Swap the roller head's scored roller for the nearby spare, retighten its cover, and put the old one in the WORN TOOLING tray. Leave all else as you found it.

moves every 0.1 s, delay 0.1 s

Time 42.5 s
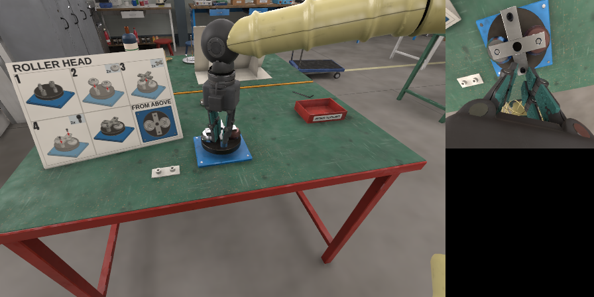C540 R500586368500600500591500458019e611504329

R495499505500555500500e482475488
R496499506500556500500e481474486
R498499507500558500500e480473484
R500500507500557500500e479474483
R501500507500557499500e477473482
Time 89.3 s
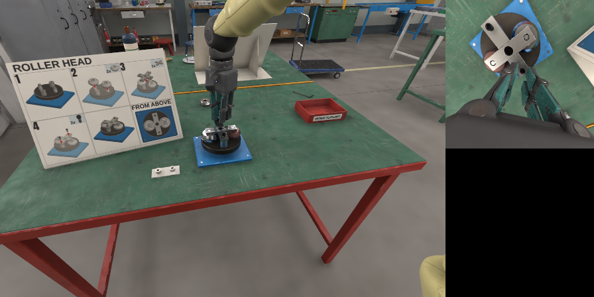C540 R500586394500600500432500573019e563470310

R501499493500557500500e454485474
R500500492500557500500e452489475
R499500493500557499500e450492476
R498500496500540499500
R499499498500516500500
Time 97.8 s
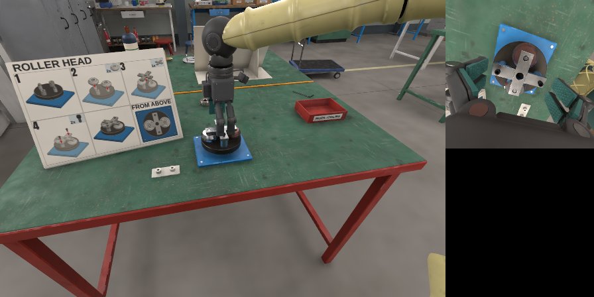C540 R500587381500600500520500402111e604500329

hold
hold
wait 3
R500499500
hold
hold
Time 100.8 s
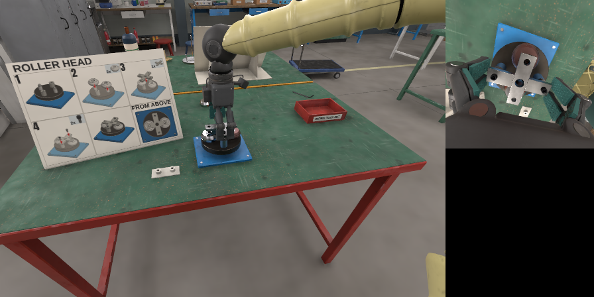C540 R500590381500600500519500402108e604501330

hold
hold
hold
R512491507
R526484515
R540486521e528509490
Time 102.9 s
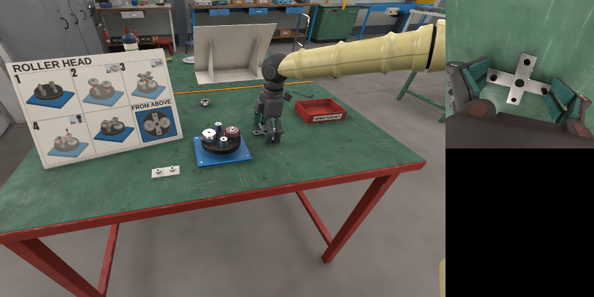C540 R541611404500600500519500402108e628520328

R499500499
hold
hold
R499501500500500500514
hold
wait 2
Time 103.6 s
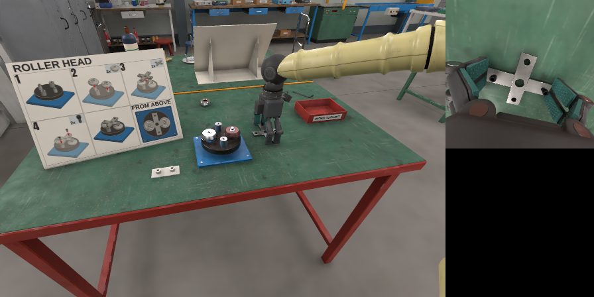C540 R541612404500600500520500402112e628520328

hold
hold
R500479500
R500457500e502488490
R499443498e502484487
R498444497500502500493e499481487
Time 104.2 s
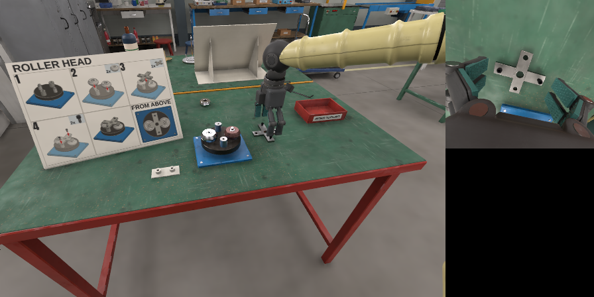C540 R541600404500600500520500402112e628517326

R491455494500512500500e492478490
R482469488499524500482e486477493
R474486484499534499500e480476495
R470498482500541499487e476475497
R469503480500543500500e475474496
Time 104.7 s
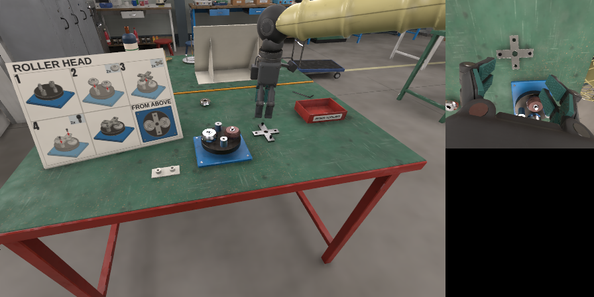C540 R532582398500600500478500402091e623505321

R469502480500544500487e473473495
R468503479500544500500
R468504479500544500488
R468503479500544501500e465471490
R471502481500541501500e467475491
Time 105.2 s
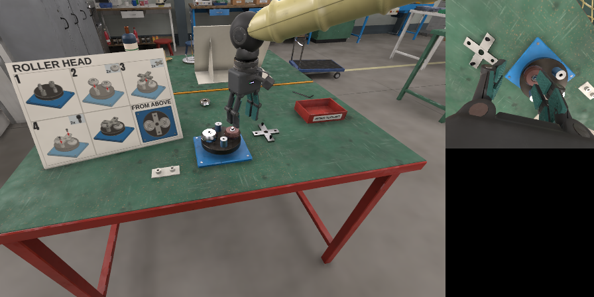C540 R515585387501600500413501451060e606489317

R482501488500525500500e479485494
R494500496500509500500e493495498
Re501501500
hold
hold
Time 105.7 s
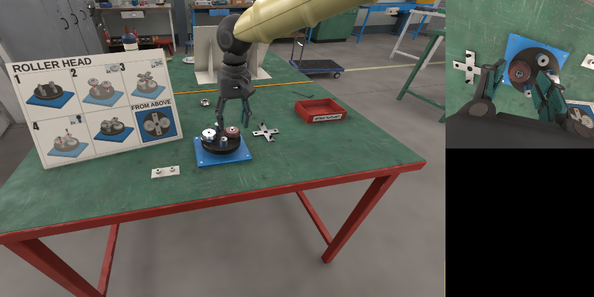C540 R509585383500600500402500480060e597482315

hold
hold
R501513501
R501524502
R500523502
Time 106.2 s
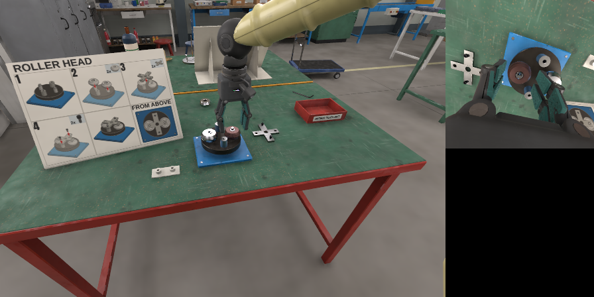C540 R509589383500600500402500480060e597483316

R500513500
R500505499
hold
hold
R500500500500500500460
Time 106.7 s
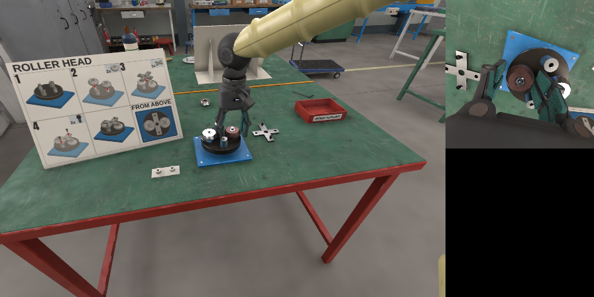C540 R509594383500600500402500480060e595484318

R500499500500500500460
R500500500500500500460
R500500500500500500460
R500500500500500500490
R500500500500500500490
R500500500500500500490
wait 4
R500489500
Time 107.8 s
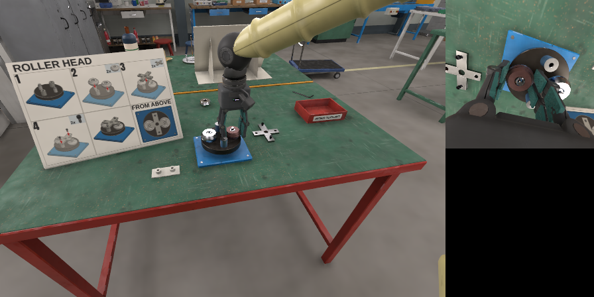C540 R509594383500600500402500480048e595484318

R500479500e506497493
R500473500
R500476501
R499484500
R499493500
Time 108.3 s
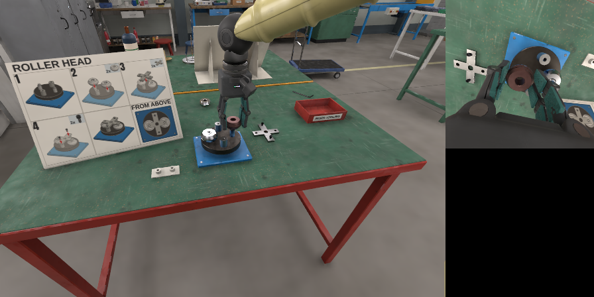C540 R509584384500600500402500480048e597482315

hold
hold
R523498513
R547497526e532514499
R558498532e538519500
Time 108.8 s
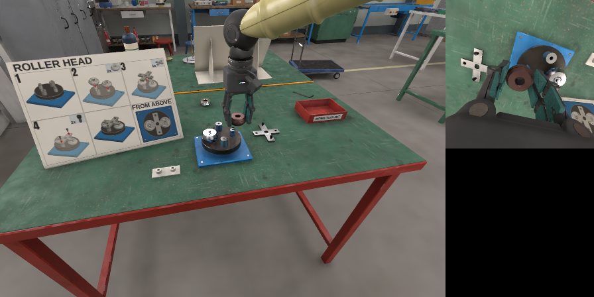C540 R516583388501600500402501480048e600483314

R556499533e531518499
R553498533e526516499
R553497532e523515500
R555498533e522516500
R554499532e520516501
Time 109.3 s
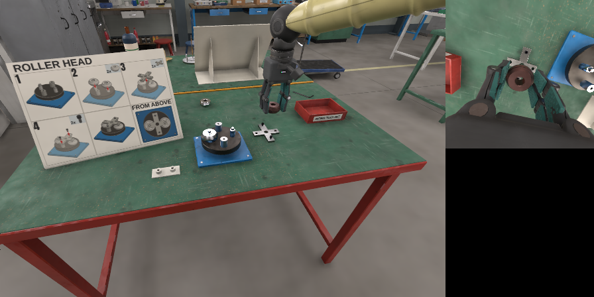C540 R546583405500600500402500480048e616493314

R552499531e517515502
R552499530e514515503
R552500530e513516504
R552501530e511516506
R549504528e509515507
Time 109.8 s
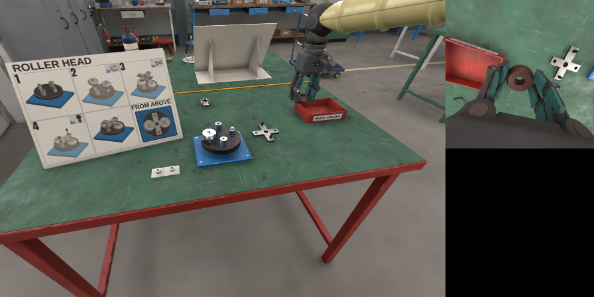C540 R575583422500600500402500480048e626502315

R544507524e507515507
R541509522
R535510520
R520506512
hold
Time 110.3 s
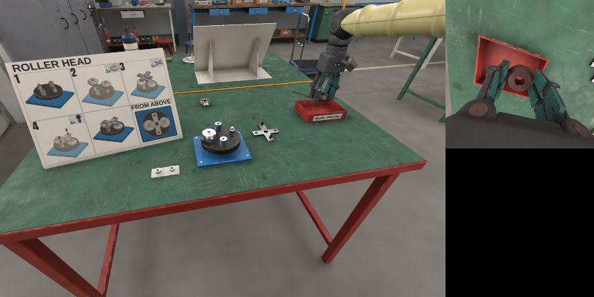C540 R598588433500600500402500480048e630510319

R499497499
hold
hold
R506512508
R512525514
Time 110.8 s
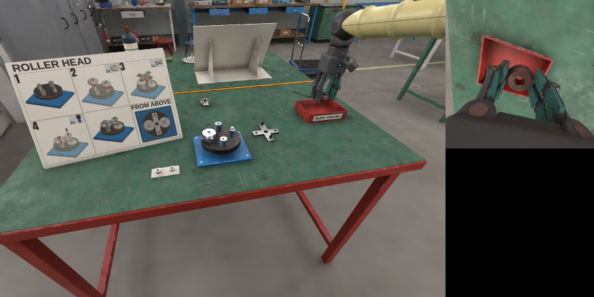C540 R599589434500600500402500480048e630511319

R508534511e502518512
R502532504
R499520500
R499508499
R500503499
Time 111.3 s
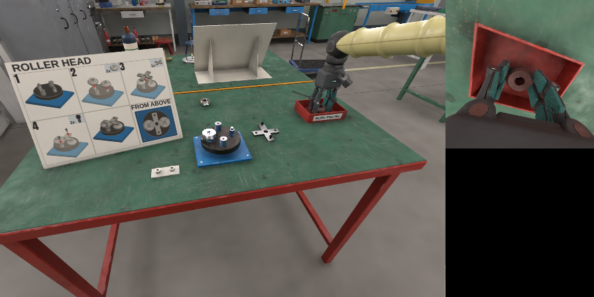C540 R602604438500600500402500480048e630518325

R500503499
hold
R499500500500500500515
R499499500500500500514
hold
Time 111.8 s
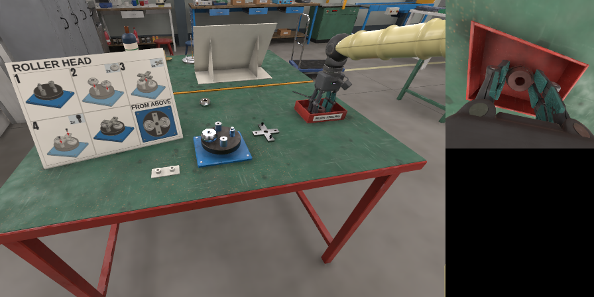C540 R602605438500600500402500480057e630518325

hold
R500500499
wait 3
R499481500
R496465501500500500504
R478463503e488487501
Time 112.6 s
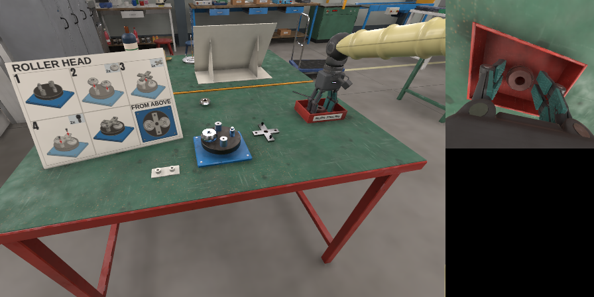C540 R602603438500600500402500480063e630517324

R459475505e480489509
R447490508e472490515
R441499508e468493519
R438501509e465495520
R438501510e463496520
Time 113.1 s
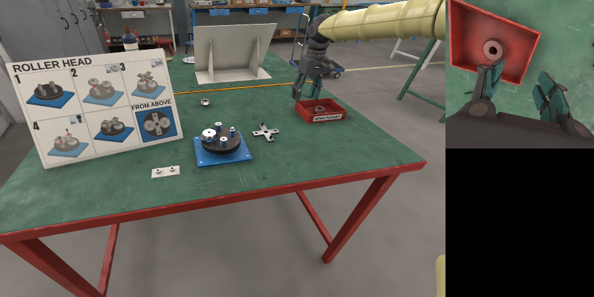C540 R580592442500600500402500480067e618511330

R439501510500500500505e462498520
R438500510500500501504e462500519
R438501509e461501519
R438501509e459502517
R439501509e458503517
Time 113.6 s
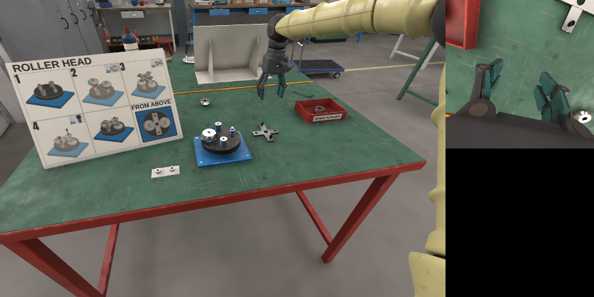C540 R547593448500600500402500480071e597511341

R438500508501500500504e457505516
R440501509
R440502510500500500505
R439501510
R439502508e453515513
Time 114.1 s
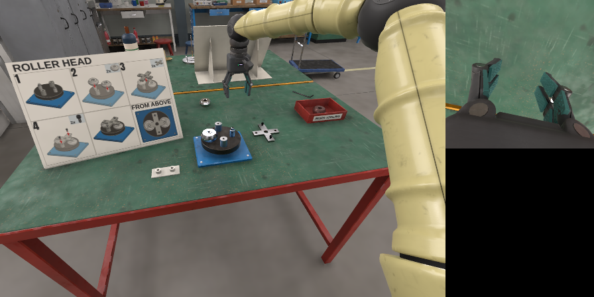C540 R513593453500600499402500480077e571514350

R439501509e452518511
R443502509e452520510
R463502505e469512504
R488500501501500501504e491503501
Re503499500
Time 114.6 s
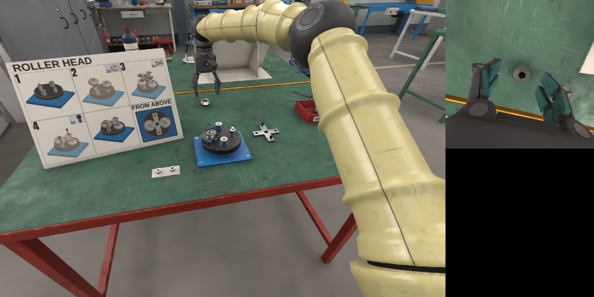C540 R484595458501600499402501480077e547523356

R502499500
hold
hold
hold
R500500500500500500503
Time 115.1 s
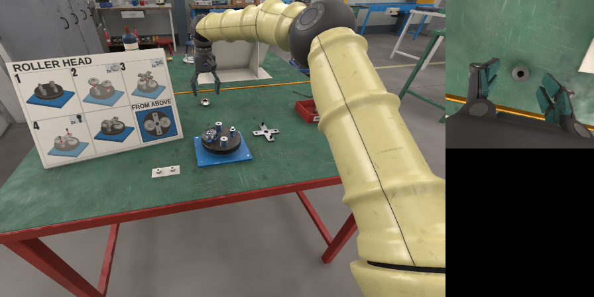C540 R484594458500600500402500480081e547523356

hold
R500500500500500500497
hold
hold
hold
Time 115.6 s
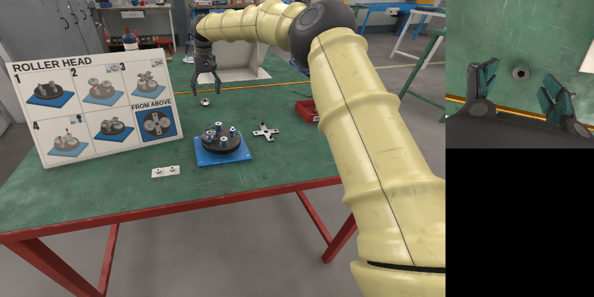C540 R484594458500600500402500480084e547523356

R497508502500500500505
R494517505
R495523504
R499522501
R501517498
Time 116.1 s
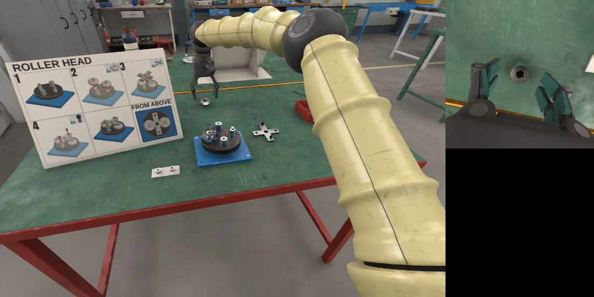C540 R483600459500600500402500480078e545526358

R500511499
hold
hold
R500499500500500500460
R500500500500500500460
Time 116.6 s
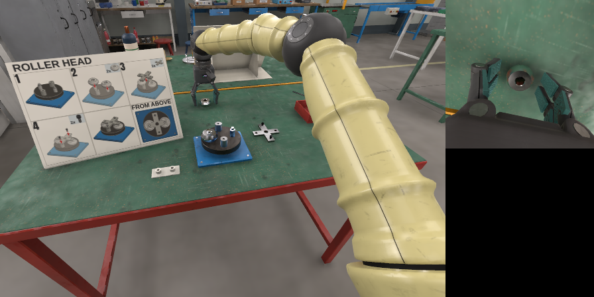C540 R483606459500600500402500480078e545528358

R500500500500500500460
R500500499500500500460
R500500500500500500490
R500500500500500500490
R500500500500500500490
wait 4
R500490500
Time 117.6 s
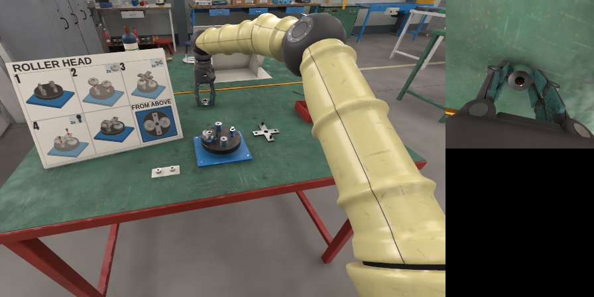C540 R483606459500600500402500480049e545528359

R500480500
R499474499
R499477499
R500486500e500497499
Re502501501
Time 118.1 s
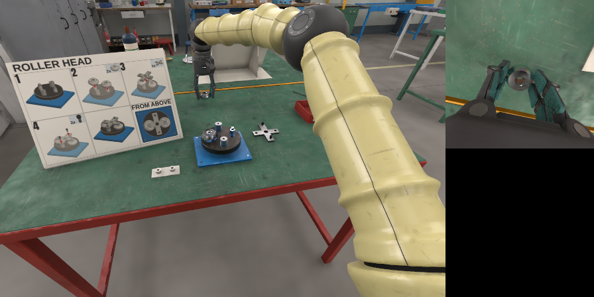C540 R483596459500600500402500480049e545525357

hold
hold
R507488478
R515477457
R520468447e545449472
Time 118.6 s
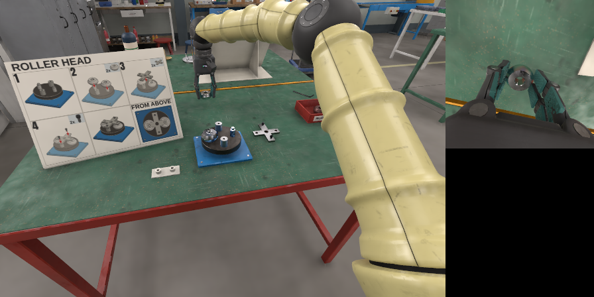C540 R485594453500600500402500480049e548521355

R519471447e542456471
R518478449e539462470
R519481447e537467470
R520485444e537469469
R520492443e536473469
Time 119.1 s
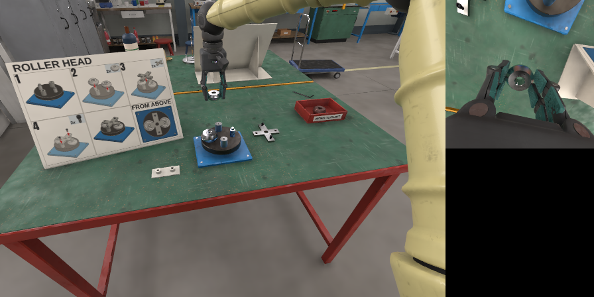C540 R495582425499600501402500480049e571497339

R521496443e535477468
R521497443e534480468
R521497443e533482468
R520499446e531485470
R516504459e523491478
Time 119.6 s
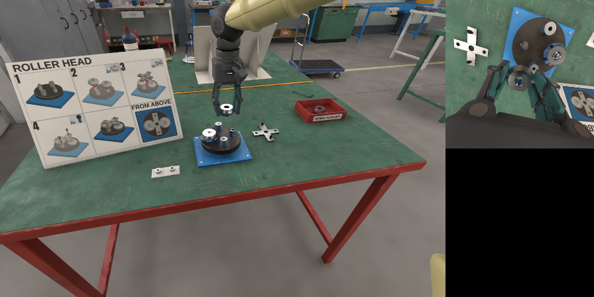C540 R505581394499600501402500480049e590484320

R510508473e514496488
R504506487
hold
hold
hold
hold
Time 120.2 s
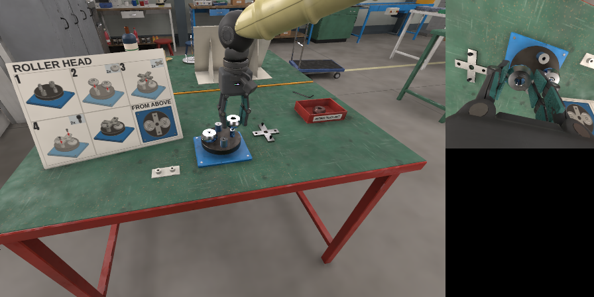C540 R509583384500600500402500480049e597482314

R499502498
R498506497
R499507498
R500507500
R500507500
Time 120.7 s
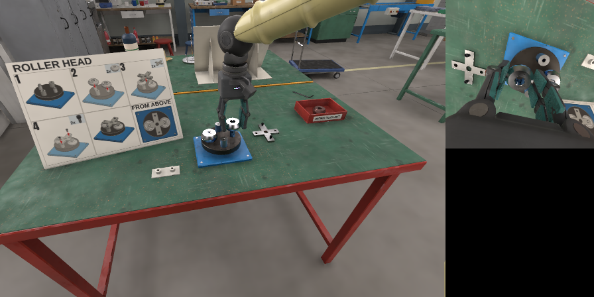C540 R509586383500600500402500480049e596482314

R499507500
R499510500
R500513499e499504505
R500512500e500505505
R500508500e499503504
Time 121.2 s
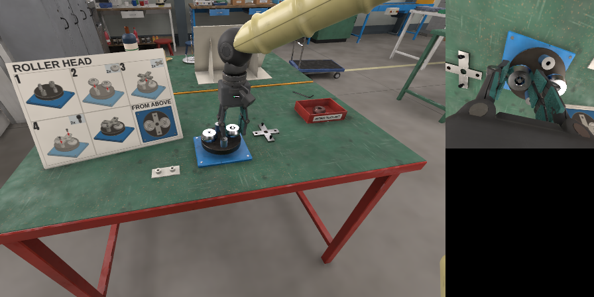C540 R509592383500600500402500480049e595483317

Re499501502
hold
hold
R500502500500500500515
R500502500500500500511
hold
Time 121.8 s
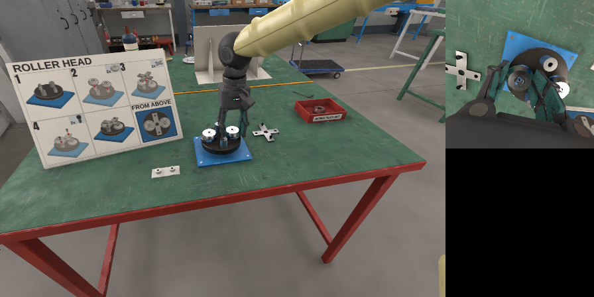C540 R509594383500600500402500480049e595484318

hold
R499499499
hold
hold
hold
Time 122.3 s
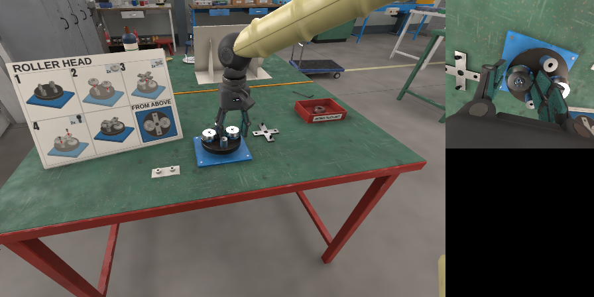C540 R509594383500600500402500480060e595484318

R501484500
R503469502500500500513
R515467509e514497489
R528475518500500499529e522505493
R540487526
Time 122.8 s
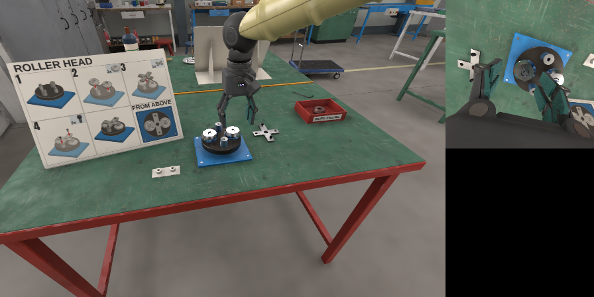C540 R513583386500600500402500480077e598482314

R545497529500500500524
R546503530e524515502
R545510531500500500512e522517505
R533524522e515516509
R519535512e508515511
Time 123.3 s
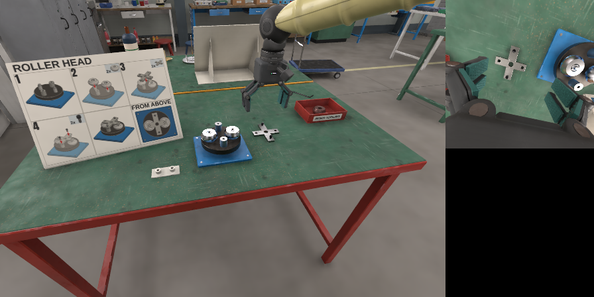C540 R537584401499600499402499480112e611489314

R508541505501501499500e502513513
R502541501e498511513
R499526499e498506508
hold
hold
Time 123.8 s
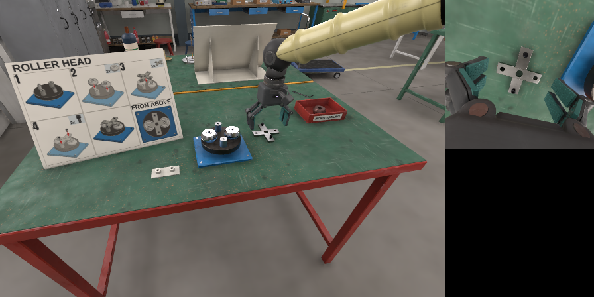C540 R540602403500600500402500481112e613496320

R500499499
hold
hold
R500512501
R500524502
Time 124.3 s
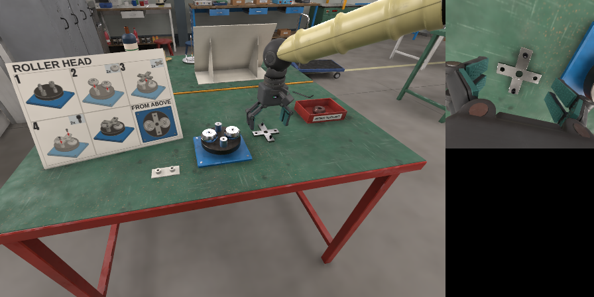C540 R541602403500600500402500481112e613496320

R500524502
R500514501
R499505500e501504503
Re502503501
hold
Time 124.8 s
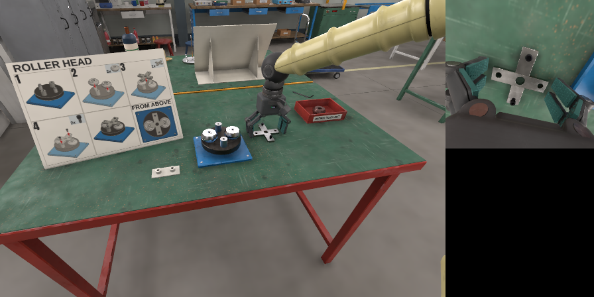C540 R541611404500600500402500481112e612499324

R500499499500499500472
hold
hold
hold
hold
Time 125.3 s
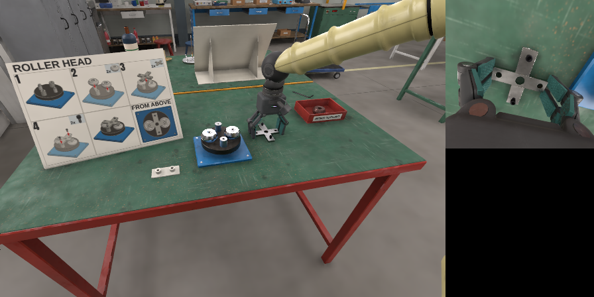C540 R541610404500600500402500480096e612499323

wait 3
R499493500
R499485500
R499479500
R498479500
R498487500
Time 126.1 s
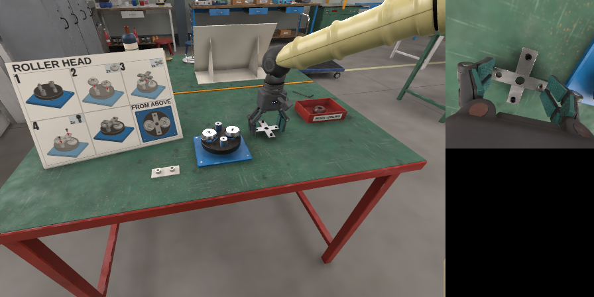C540 R541605404500600500402500480096e612497321

Re501501500
hold
hold
R500498500
hold
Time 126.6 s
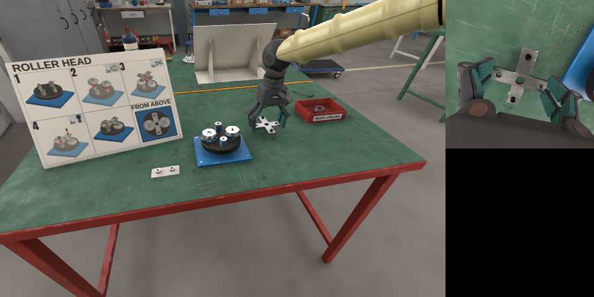C540 R540602404500600500402500480096e613496320

hold
hold
R499474499
R497452497e501485485
R485450490e495483486
